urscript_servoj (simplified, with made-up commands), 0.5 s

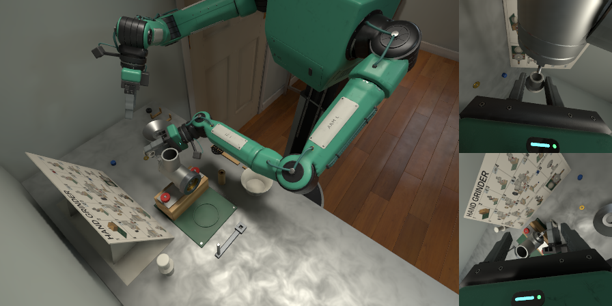R joints 64 33 -52 102 59 -91 78, 674 -140 344, 40 22 -89, -34 -87 -37, 93. L joints 53 9 -89 87 -20 -64 8, 663 -117 160, 92 -25 -31, 34 9 94, 35. Torso joints 820. Base. Camera 788 507 864, -38 -51 -77, -81 58 2
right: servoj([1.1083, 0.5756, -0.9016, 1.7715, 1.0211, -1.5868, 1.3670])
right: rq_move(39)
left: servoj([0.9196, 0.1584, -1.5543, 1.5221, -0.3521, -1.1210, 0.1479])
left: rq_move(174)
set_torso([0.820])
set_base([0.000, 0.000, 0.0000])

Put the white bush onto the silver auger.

left: servoj([0.9058, 0.2334, -1.5495, 1.5996, -0.3636, -1.1217, 0.1467])
left: rq_move(197)
set_base([0.000, 0.000, 0.0003])
